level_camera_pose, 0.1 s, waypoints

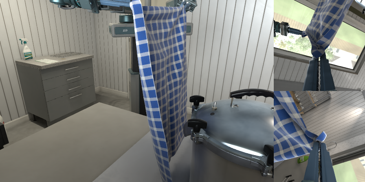R -23 -44 571, 90 14 -41, -12 -83 -54, 3. L 196 -46 884, -34 14 -93, 86 45 -25, 3. Camera 597, 0 35 94, 100 1 0
R494489393590514459488417446003 L549489471466514407586545475003

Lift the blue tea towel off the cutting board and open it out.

R488495397588525459502413451006 L542495475463524410585547478005
